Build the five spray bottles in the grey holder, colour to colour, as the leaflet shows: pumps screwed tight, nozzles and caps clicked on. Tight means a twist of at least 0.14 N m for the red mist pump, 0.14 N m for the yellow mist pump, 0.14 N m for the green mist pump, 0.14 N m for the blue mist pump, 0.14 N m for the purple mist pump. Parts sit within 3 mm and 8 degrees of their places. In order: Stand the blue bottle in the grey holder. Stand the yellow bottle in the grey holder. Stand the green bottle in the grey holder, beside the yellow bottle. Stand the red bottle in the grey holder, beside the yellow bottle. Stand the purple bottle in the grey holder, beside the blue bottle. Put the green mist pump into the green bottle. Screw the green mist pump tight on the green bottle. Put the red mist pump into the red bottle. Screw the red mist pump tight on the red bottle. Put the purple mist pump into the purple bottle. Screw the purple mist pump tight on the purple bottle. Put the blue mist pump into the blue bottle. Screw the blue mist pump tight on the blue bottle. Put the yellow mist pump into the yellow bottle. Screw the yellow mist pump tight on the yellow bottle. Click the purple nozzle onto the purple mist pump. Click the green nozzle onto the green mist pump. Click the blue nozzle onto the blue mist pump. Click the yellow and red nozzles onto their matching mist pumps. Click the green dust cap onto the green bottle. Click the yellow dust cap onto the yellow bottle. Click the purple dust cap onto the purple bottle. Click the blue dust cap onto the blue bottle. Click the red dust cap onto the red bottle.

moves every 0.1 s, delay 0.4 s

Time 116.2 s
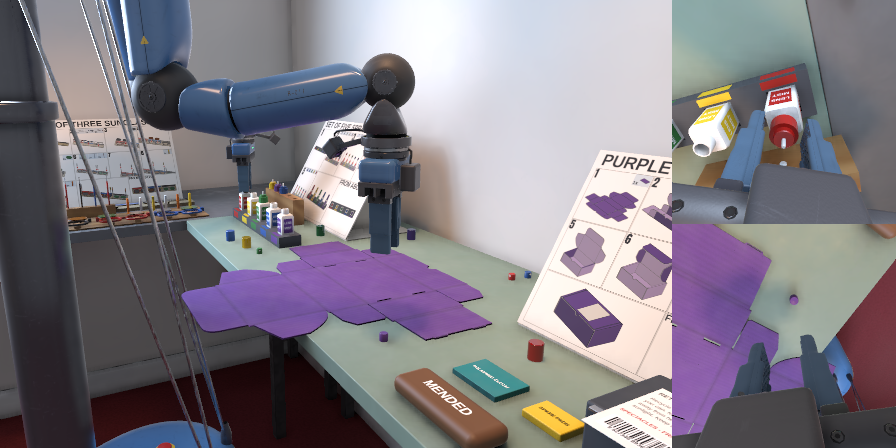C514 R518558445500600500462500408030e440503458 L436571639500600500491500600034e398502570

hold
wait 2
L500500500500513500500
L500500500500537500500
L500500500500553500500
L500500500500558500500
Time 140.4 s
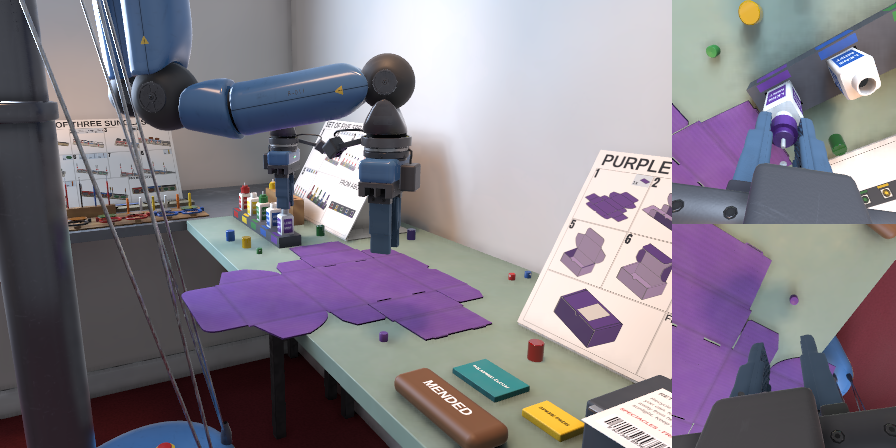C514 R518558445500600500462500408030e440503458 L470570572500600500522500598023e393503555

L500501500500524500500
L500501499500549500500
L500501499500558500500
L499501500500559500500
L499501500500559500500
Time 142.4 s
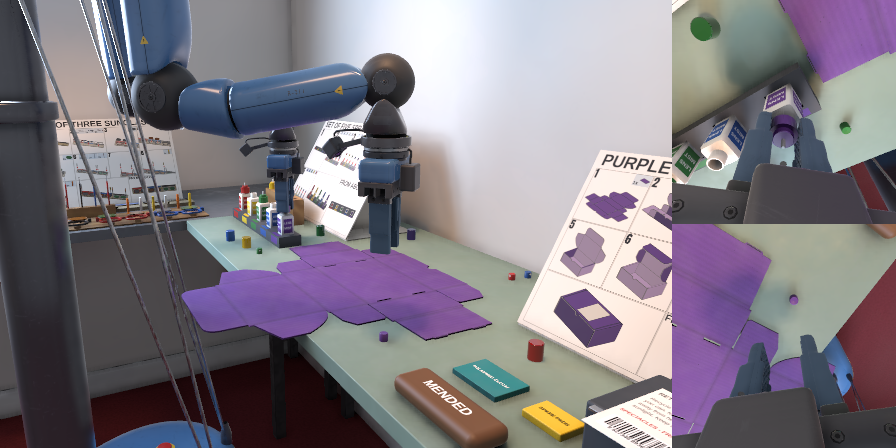C514 R518558445500600500462500408030e440503458 L470571572500600500465500406023e392503555

L501500500500558500500
L500500500500559499500
L500500500500558499500
L501500500500554500500
L501499500500533500500
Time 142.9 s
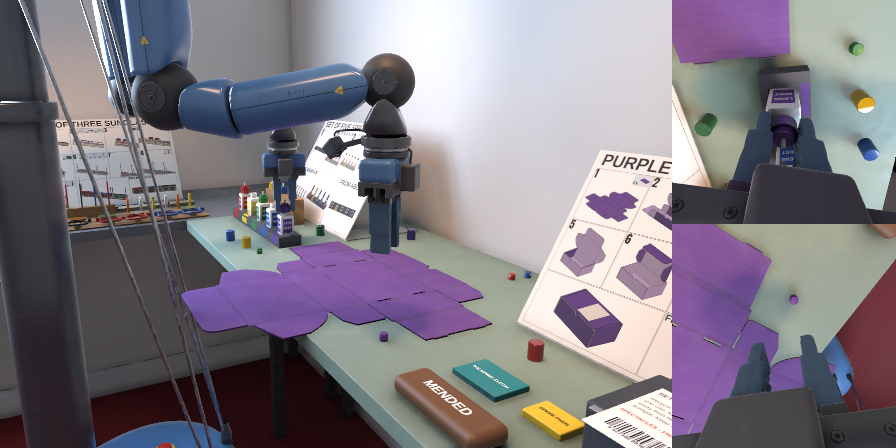C514 R518558445500600500462500408030e440503458 L470571572500600500400500492023e393503555

L500499500500511499500
hold
hold
L501500500500500500514
L501500500500500500511
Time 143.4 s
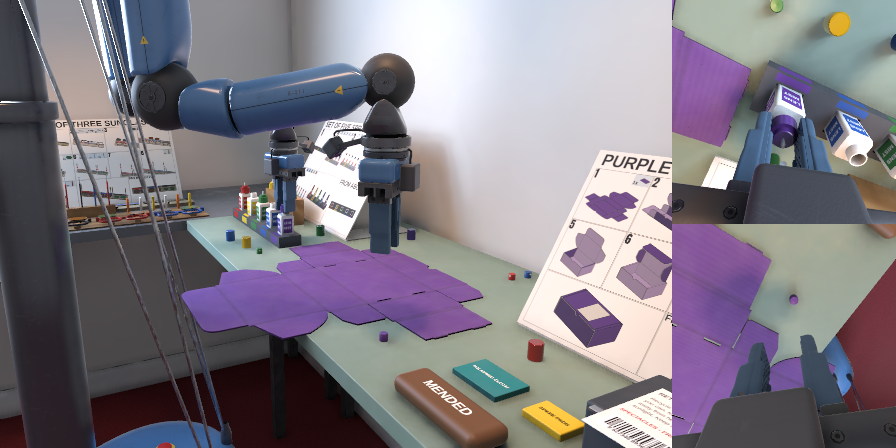C514 R518558445500600500462500408030e440503458 L470571572500600500436500577023e393503555

hold
L500500500
L499500500500496500500
L499500500500475500500
L499500500500453500500
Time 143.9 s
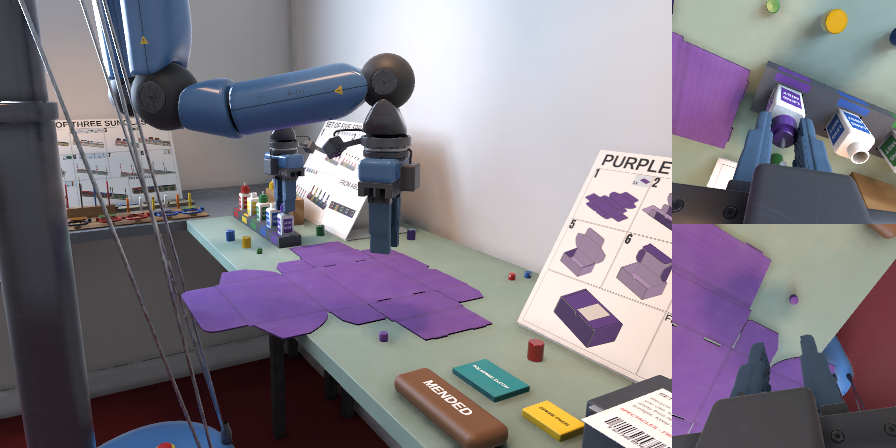C514 R518558445500600500462500408030e440503458 L470571572500600500437500578023e393503555

L500500499500444500500
L500500499500442500500
L500500500500442500500
L500500500500442500500
L500499500500442500500
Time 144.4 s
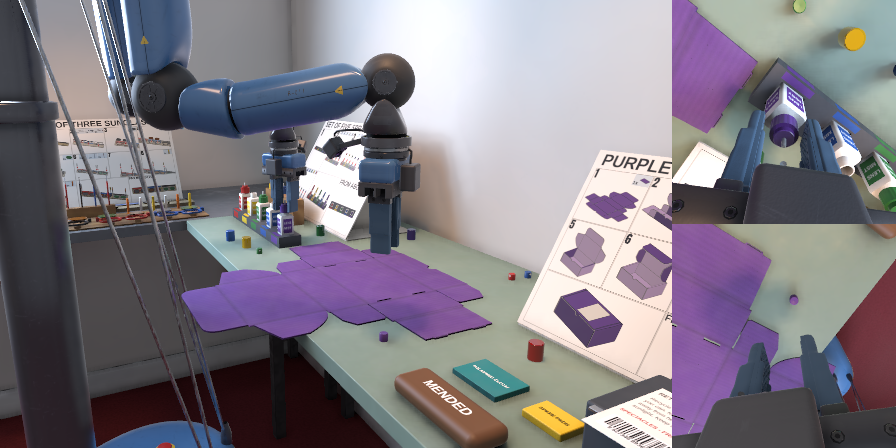C514 R518558445500600500462500408030e440503458 L470571572500600500413500549034e393503555

L500499500499442500500
L499500500499442500500
L500500500500442500500
L500500500500442500500
L500500500500442500500
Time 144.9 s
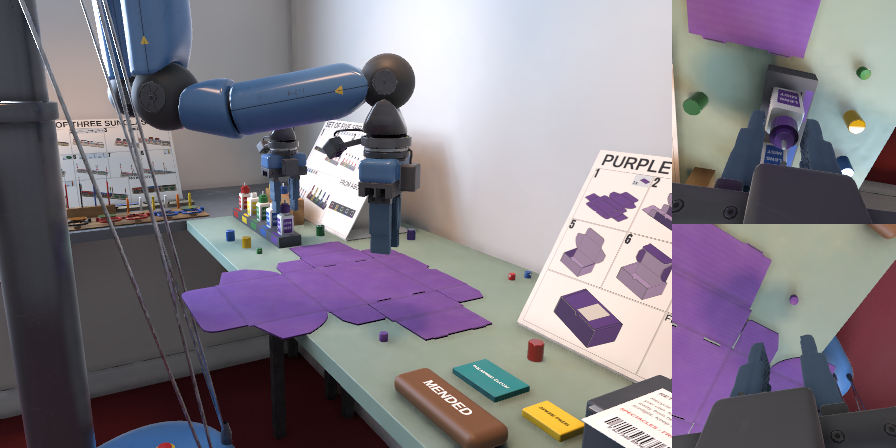C514 R518558445500600500462500408030e440503458 L470571571500600500418500443034e392503555

L500500500500442500500
L500499500500441500500
L500499500499441500500
L500500500499442500500
L500500500500442500500
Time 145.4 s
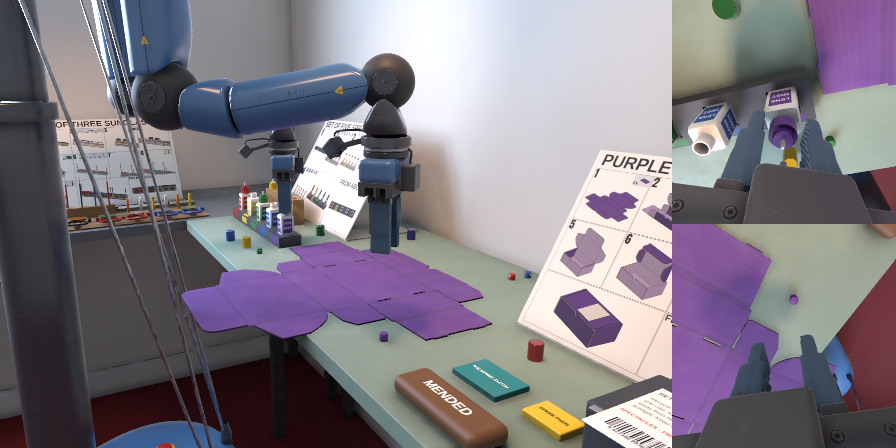C514 R518558445500600500462500408030e440503458 L470571571501600500516500401034e392503555

L500500500500442500500
L500500500500442500500
L499500500500442500500
L499500500500442500500
L500500500500446500466
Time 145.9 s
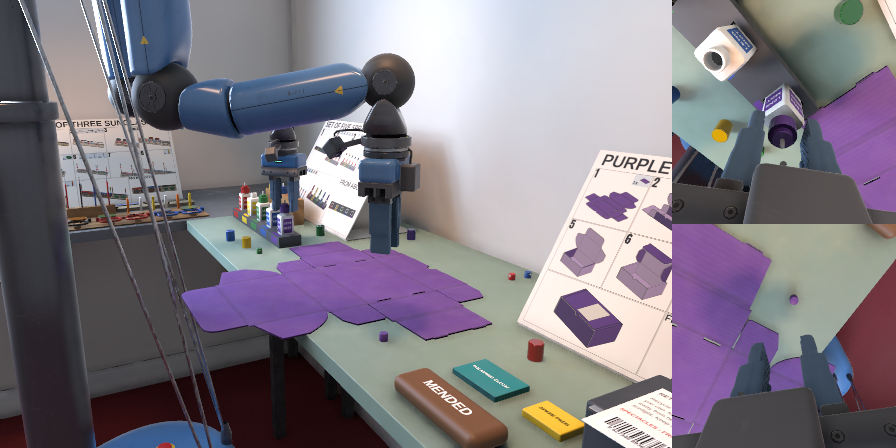C514 R518558445500600500462500408030e440503458 L470571571500600500596500472034e393503555

L500499500500467500500
L500499500500489500500
L500500500
hold
hold
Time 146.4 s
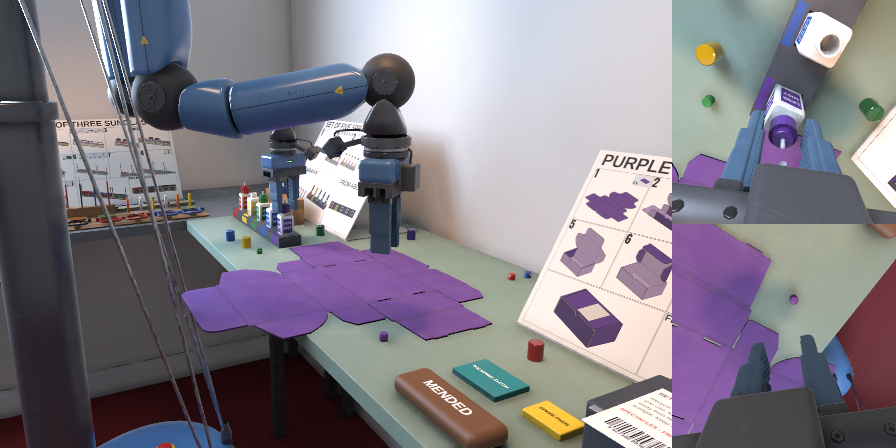C514 R518558445500600500462500408030e440503458 L470571571500600500569500572034e393503555

L500500500500504500500
L500500500500525500500
L500500500500547500500
L500500500500556500500
L500500500500558500500
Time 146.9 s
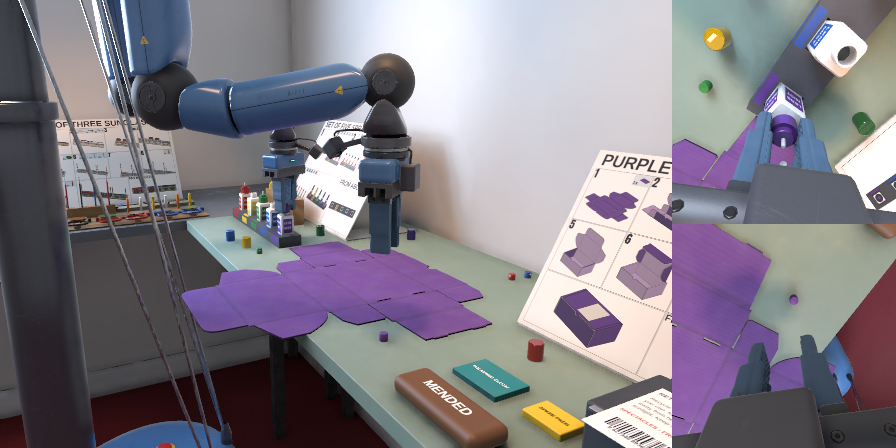C514 R518558445500600500462500408030e440503458 L470571571500600500562500579023e393503555

L500500500500558500500
L500500500500558500500
L500500500500558500500
L500500500500559500500
L500500500500559500500
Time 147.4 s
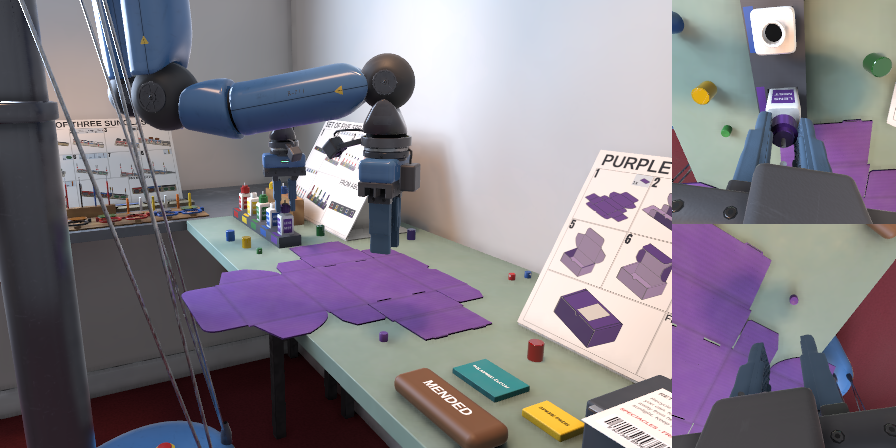C514 R518558445500600500462500408030e440503458 L470571571500600500600500509023e393503555

L500500500500558500500
L500500500500558500500
L500500500500558499500
L500500500500558499500
L501500500500558500500
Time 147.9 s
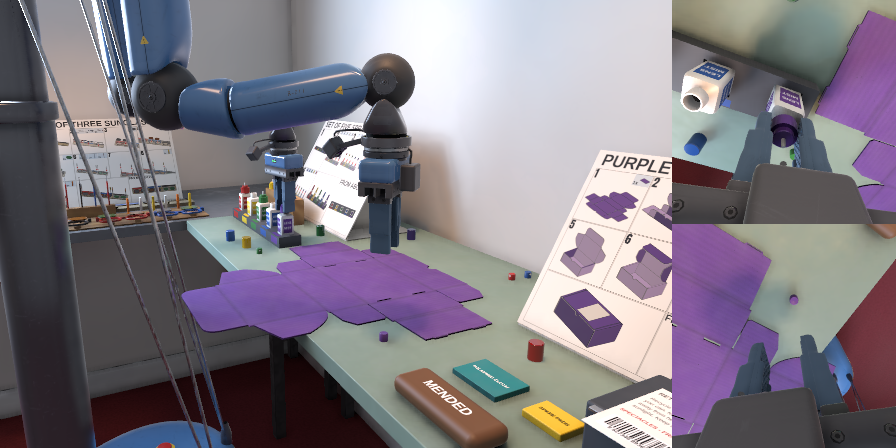C514 R518558445500600500462500408030e440503458 L470571571500600500551500414023e393503555

L501500500500559500500
L501500500500559499500
L500500500500558499500
L500500500500558499500
L500500500500558499500
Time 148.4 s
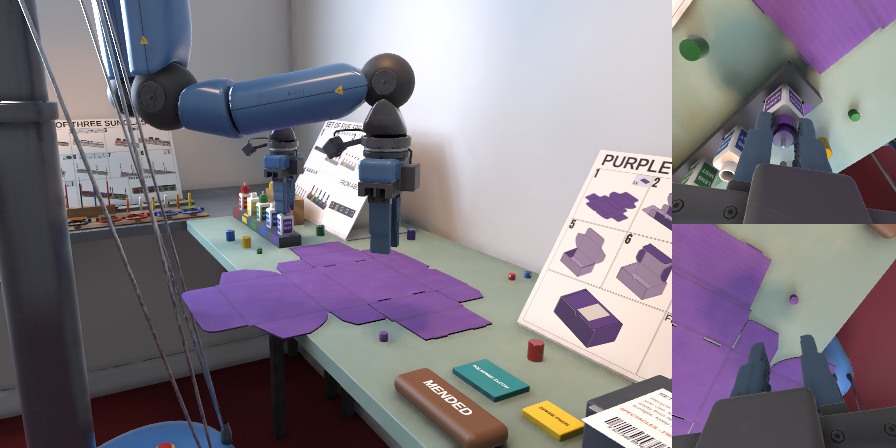C514 R518558445500600500462500408030e440503458 L470571571500600500445500417023e393503555

L501500500500559499500
L501500500500559500500
L500500499500554500500
L500500499500533499500
L500500500500511499500
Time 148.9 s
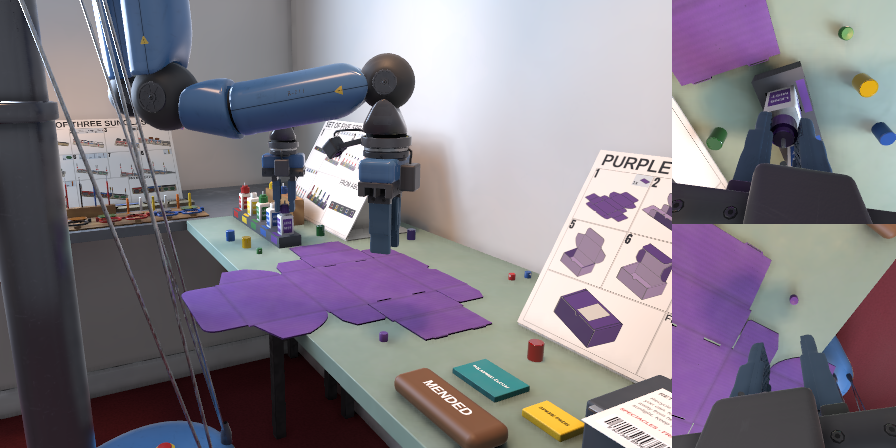C514 R518558445500600500462500408030e440503458 L470571572500600500401500514023e393503555

hold
hold
L500500500500500500514
L500500500500500500511
hold
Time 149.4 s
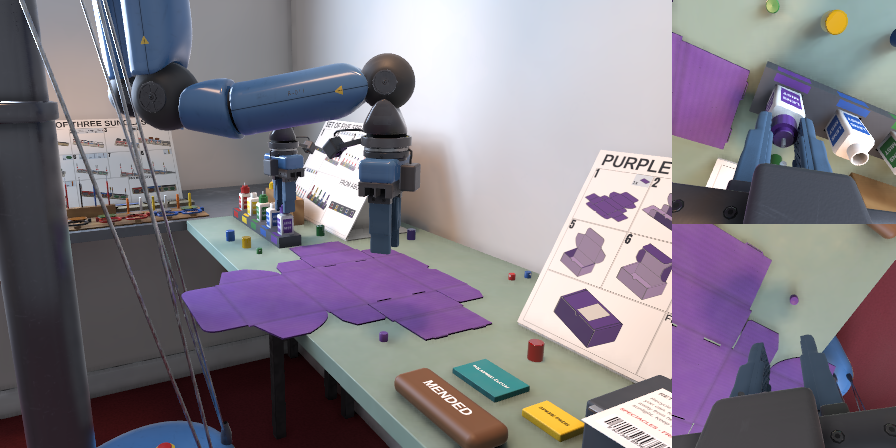C514 R518558445500600500462500408030e440503458 L470572572500600500437500578023e393503555

hold
L500499500500496500500
L500499500500475500500
L500500500500453500500
L500500500500444500500
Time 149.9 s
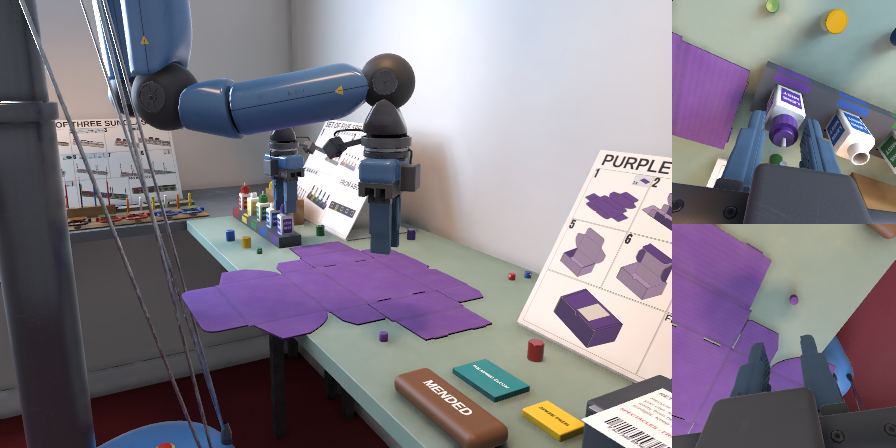C514 R518558445500600500462500408030e440503458 L470572572500600500437500578034e393503555

L500500500500442500500
L500500500500442500500
L500500500500442500500
L500499500500442500500
L500499499500442500500
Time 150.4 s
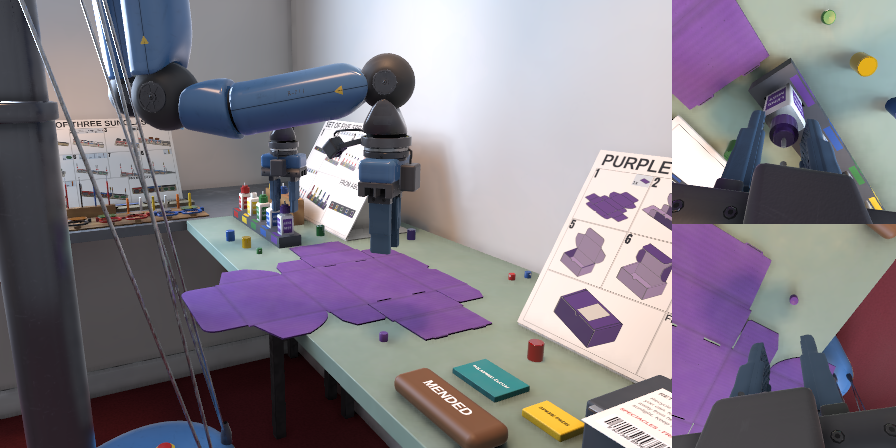C514 R518558445500600500462500408030e440503458 L470571572500600500402500518034e393503555

L500500499500441500500
L500500500500442500500
L500500500500442500500
L500500500500441500500
L499500500500442500500
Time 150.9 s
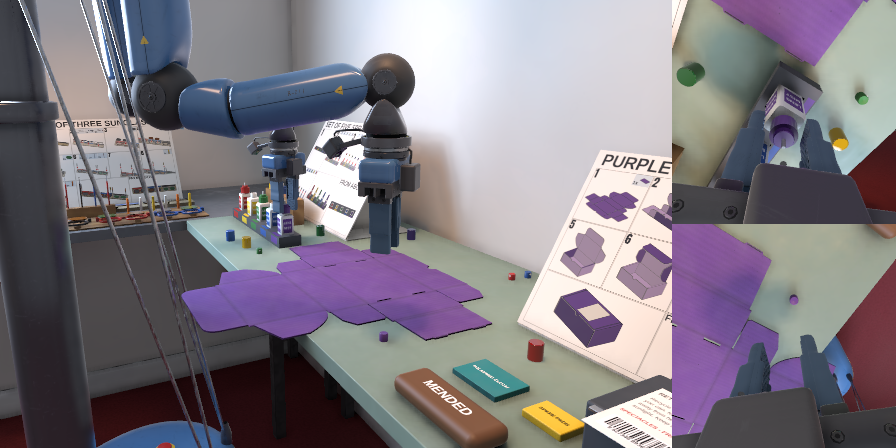C514 R518558445500600500462500408030e440503458 L470571571500600500441500419034e393503555

L499500500500442499500
L500500500500442499500
L500499500499442500500
L500499500499442500500
L500500500500442500500
